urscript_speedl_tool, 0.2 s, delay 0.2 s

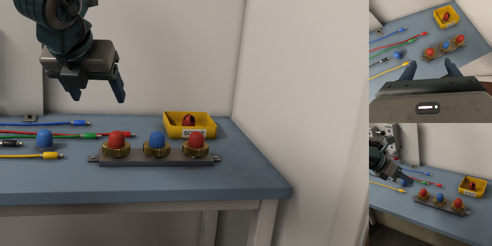R -137 210 731, 19 75 63, 98 -9 -18, 74. Camera 375, 3 33 95, 100 -9 0

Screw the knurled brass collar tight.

halt
